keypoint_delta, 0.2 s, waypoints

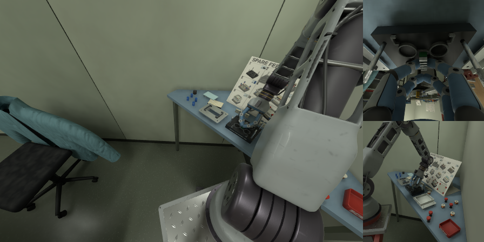R 330 473 423, -43 83 -36, 65 2 -76, 8, tips 18 -11 146, 18 13 146, -18 5 145, -18 -5 146. Base. Camera 527, 0 73 69, 100 0 0

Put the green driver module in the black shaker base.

R500497499505499494495499506t501509496i501487495m500489495r500512494 B500500500
